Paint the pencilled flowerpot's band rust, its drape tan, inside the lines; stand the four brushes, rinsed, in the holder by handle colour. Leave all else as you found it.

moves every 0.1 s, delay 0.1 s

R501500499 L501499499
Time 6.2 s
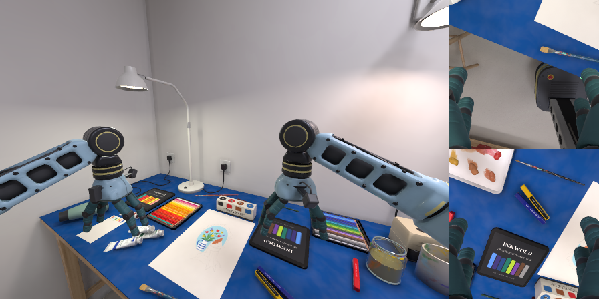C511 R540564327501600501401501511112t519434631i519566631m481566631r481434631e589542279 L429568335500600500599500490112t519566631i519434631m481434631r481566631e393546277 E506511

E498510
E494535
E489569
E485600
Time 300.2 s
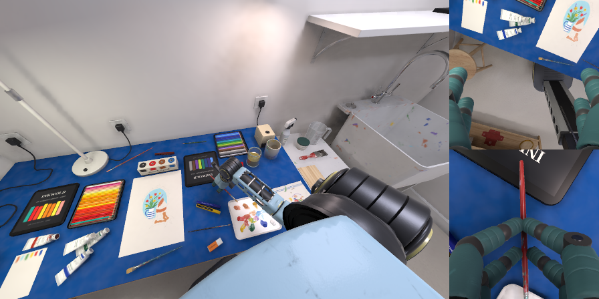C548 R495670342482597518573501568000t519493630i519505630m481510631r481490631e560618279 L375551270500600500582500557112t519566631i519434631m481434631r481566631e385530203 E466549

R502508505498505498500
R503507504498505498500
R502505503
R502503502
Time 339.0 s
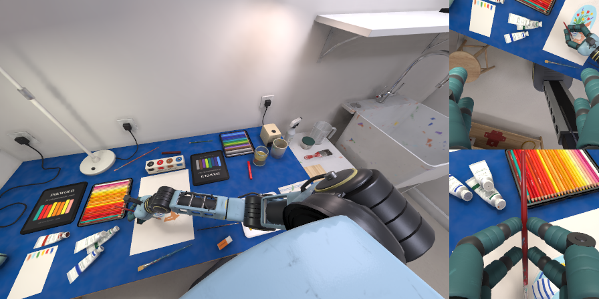C549 R411658300427568504506500600002t519491631i519510631m481511631r481491631e527617285 L373553267501600500582499557112t519566631i519434631m481434631r481566631e382532199 E466549

R516499501 B505511500
R515500501 B504509500
R511499501 B503507500
R508499501 B502504500
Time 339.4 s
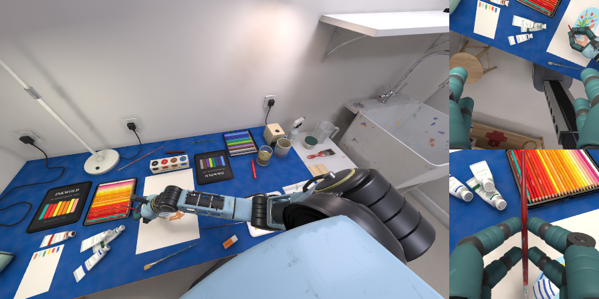C549 R418656304427568504506500600002t519491631i519510631m481511631r481491631e534616288 L375551270501600500582499557112t519566631i519434631m481434631r481566631e384530202 E466549

B501502500
R503500500
hold
hold
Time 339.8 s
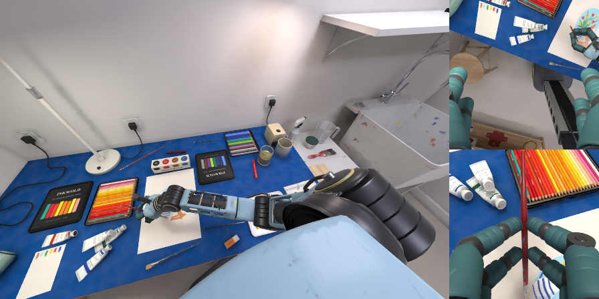C548 R418657304427568504505501600002t519491631i519510631m481511631r481491631e535617290 L375552270501600500582500557112t519566631i519434631m481434631r481566631e385531202 E466549

hold
hold
R501499500 L502501500
R501498500e499506501 L502505500e500506501
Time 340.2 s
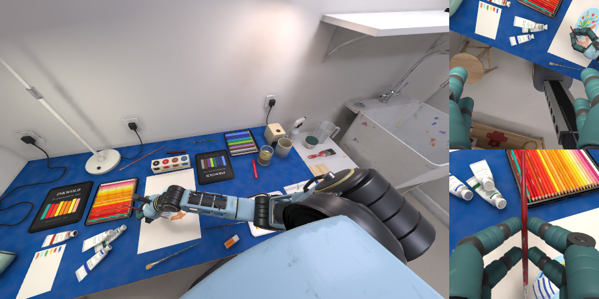C548 R418657304427568504505501600002t519491631i519510631m481511631r481491631e535617290 L375552270501600500582500558112t519566631i519434631m481434631r481566631e385531202 E466549

Re500511502 L502511500e500512501
Re500517503 L502516499e500517501
Re499520503 L502519499e500520501
Re499521504 L502521499e500523501
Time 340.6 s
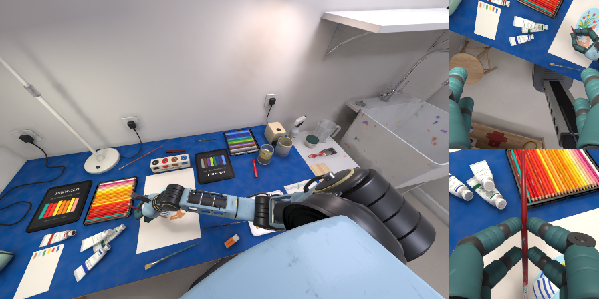C549 R417654304427568504506501600002t519491631i519510631m481511631r481491631e534619289 L374554271501600500582500557112t519566631i519434631m481434631r481566631e383533203 E466549

Re499522504 L502522500e500523502
Re498521504 L502521500e500522502
R501500500e498518503 L502518500e500520502
Re498514503 L502514500e500516501
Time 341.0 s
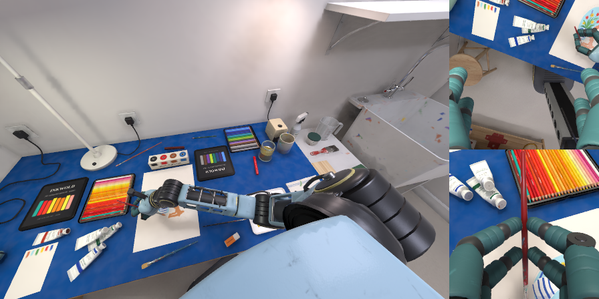C548 R416647303427568505507500600002t519491631i519510631m481511631r481491631e532619289 L372554269501600500583500556112t519566631i519434631m481434631r481566631e381534202 E466549

L501510499
hold
hold
L502500500
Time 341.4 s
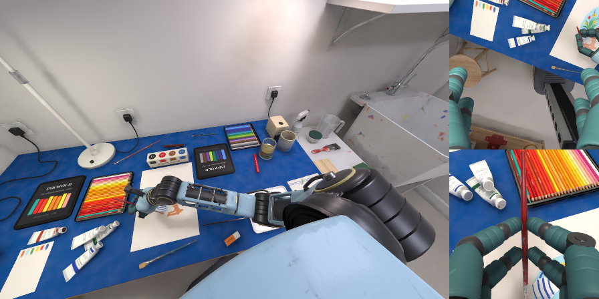C549 R418637304427568504506501600002t519491631i519510631m481511631r481491631e535611291 L375548269501600500582500557112t519566631i519434631m481434631r481566631e385526202 E466549

hold
L502499500
hold
hold
